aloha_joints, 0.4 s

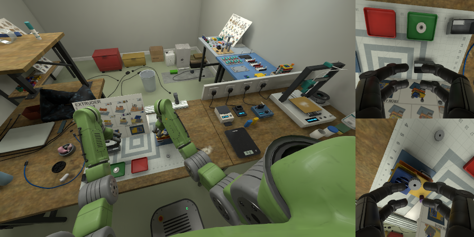R joints -15 8 36 70 133 134 26, 558 -59 112, 13 7 -99, -51 86 0, 31, tips 18 -24 130, 18 23 130, -18 23 130, -18 -22 130. L joints 6 2 52 60 116 152 19, 538 249 137, 0 0 -100, 2 100 0, 22, tips 18 19 131, 18 -19 130, -18 -19 130, -18 18 130. Torso joints 846. Base. Camera 107 -22 787, 60 -19 -78, -29 -96 0
[0.111, 0.043, 0.912, 1.044, 2.031, 2.655, 0.334, 0.18, 0.018, 0.019, 0.131, 0.018, -0.019, 0.130, -0.018, -0.019, 0.130, -0.018, 0.018, 0.130, -0.263, 0.134, 0.636, 1.223, 2.313, 2.340, 0.446, 0.25, 0.018, -0.024, 0.130, 0.018, 0.023, 0.130, -0.018, 0.023, 0.130, -0.018, -0.022, 0.130, 0.846, 0.000, 0.000, 0.000]

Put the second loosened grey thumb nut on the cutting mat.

[0.111, 0.044, 0.911, 1.044, 2.031, 2.654, 0.334, 0.18, 0.018, 0.019, 0.130, 0.018, -0.019, 0.130, -0.018, -0.019, 0.130, -0.018, 0.019, 0.130, -0.307, 0.189, 0.530, 1.291, 2.099, 2.416, 1.363, 0.24, 0.018, -0.023, 0.130, 0.018, 0.024, 0.130, -0.018, 0.023, 0.130, -0.018, -0.023, 0.130, 0.846, 0.000, 0.000, 0.000]
